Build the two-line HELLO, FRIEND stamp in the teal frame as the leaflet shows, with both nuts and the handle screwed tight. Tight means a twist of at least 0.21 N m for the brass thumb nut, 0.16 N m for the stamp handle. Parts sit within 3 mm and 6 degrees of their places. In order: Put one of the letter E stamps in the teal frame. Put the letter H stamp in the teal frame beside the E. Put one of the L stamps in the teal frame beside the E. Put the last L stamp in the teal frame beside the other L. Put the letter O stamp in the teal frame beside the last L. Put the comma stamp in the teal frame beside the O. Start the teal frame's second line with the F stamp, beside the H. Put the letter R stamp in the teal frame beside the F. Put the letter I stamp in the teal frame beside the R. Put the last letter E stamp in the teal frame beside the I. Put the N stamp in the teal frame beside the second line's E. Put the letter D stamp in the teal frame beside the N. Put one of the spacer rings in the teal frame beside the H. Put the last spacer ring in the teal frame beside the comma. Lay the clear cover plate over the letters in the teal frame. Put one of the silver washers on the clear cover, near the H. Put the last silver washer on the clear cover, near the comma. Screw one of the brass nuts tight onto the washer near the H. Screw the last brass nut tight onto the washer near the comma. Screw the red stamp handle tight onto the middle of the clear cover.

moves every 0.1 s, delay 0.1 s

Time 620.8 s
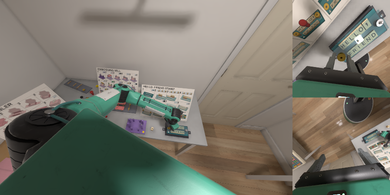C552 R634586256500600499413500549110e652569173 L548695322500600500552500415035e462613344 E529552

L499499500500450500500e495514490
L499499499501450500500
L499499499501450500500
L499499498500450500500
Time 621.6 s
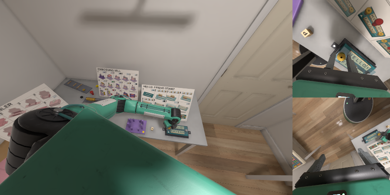C552 R634586256500600499413500549110e652569173 L548695322500600500590500544035e456627333 E529552

L499499500500450500500
L499499500501450500500
L498500499501450500500
L498500499500450500500
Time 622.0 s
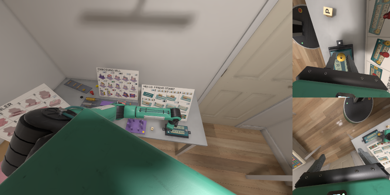C552 R634586256500600499413500549110e652569173 L548695322500600500537500593035e455634325 E529552

L499499500500450500500
L499500501500449500500
L499500500501450500500
L499500499501450500500
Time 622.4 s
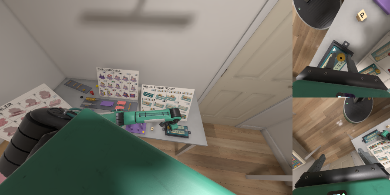C552 R634586256500600499413500549110e652569173 L548695323500600499464500593035e455642315 E529552

L500499499500452500500e507511476
L499499500500460500500
L499499500500471500500
L498499500500484500500
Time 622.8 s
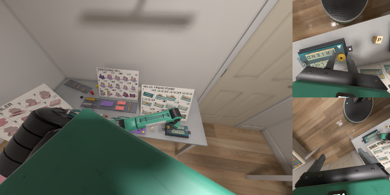C552 R634587256500600499413500549110e652569174 L548695323500600499413500550035e457647305 E529552

L499499500
hold
hold
hold
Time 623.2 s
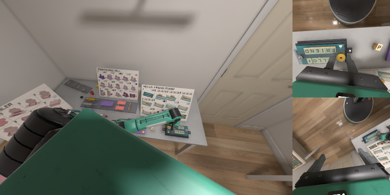C552 R634587256500600499413500549110e652569174 L548695323500600499407500537035e457648302 E529552

hold
hold
L499500499
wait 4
L498500499500500500465
hold
